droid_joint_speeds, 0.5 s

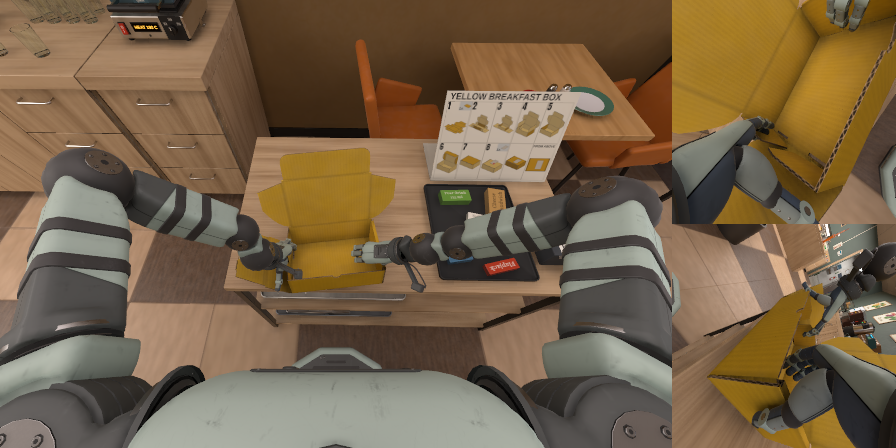R joints 89 35 35 107 -7 10 -129, 421 -96 837, 31 1 -95, 5 100 3, 62, tips 12 1 104, 17 76 105, 3 76 105, -11 77 102. L joints 94 25 37 111 30 31 -25, 394 137 827, -29 1 -96, -94 17 29, 81, tips 12 31 90, 18 -109 91, 3 -110 91, -7 -107 90. Torso joints 836. Base. Head 0 60. Camera 122 0 1552, 50 0 -87, 0 -100 0

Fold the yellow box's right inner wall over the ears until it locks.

[-0.17, -0.49, 0.32, -0.65, 0.41, -0.45, 0.82, 0.25, 0.000, 0.003, -0.001, 0.000, 0.000, 0.000, 0.000, 0.000, 0.000, 0.000, 0.000, 0.000, -0.02, 0.00, -0.01, -0.02, -0.02, 0.00, -0.02, 0.00, 0.000, 0.000, 0.000, 0.000, 0.000, 0.000, 0.001, -0.001, 0.002, -0.004, -0.009, -0.004, 0.003, 0.000, 0.000, 0.000, 0.00, 0.00]
